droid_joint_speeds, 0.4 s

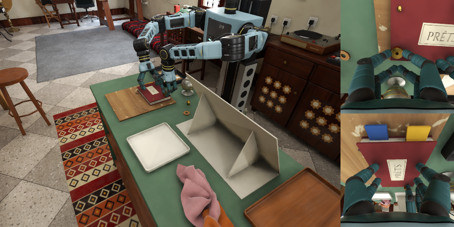R joints 85 26 -93 78 -77 66 46, 535 -22 57, -1 40 -91, -100 -3 0, 75, tips 18 -45 131, 19 45 131, -19 47 132, -19 -46 132. L joints 99 27 -109 95 -83 75 -20, 475 81 52, 0 0 -100, 9 -100 0, 18, tips 19 16 131, 19 -18 131, -19 -5 127, -19 7 127. Torso joints 625. Base. Camera 892 888 621, -37 -69 -62, -88 47 0

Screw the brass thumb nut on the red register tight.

[0.00, 0.00, 0.00, -0.01, 0.00, 0.00, 0.00, 0.30, 0.000, 0.000, 0.000, 0.000, 0.000, 0.000, 0.000, 0.000, 0.000, 0.000, 0.000, 0.000, -0.07, 0.05, 0.08, -0.09, -0.05, 0.07, -2.33, 0.98, 0.001, 0.005, 0.002, 0.000, -0.006, 0.003, 0.000, -0.005, 0.002, 0.000, 0.006, 0.002, 0.000, 0.000, 0.000, 0.000]
